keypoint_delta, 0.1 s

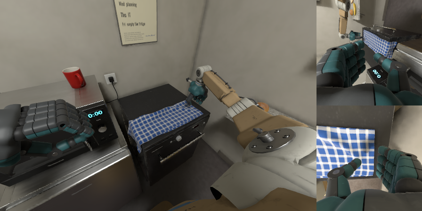R 283 524 698, 2 98 19, 83 -12 54, 49, tips 0 -39 180, 43 36 183, 14 36 183, -14 36 183, -43 36 183. L -236 264 202, 68 52 51, -38 86 -35, 26, tips 0 27 180, 43 -24 183, 14 -24 183, -14 -24 183, -43 -24 183. Head -31 39. Camera 604, 0 63 77, 100 0 0

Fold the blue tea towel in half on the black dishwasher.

R500504503496501495504501500t500500500i500500500m500500500r500500500l500500500 L500501501498503498502495501t500500500m500499500r500500500 E500500
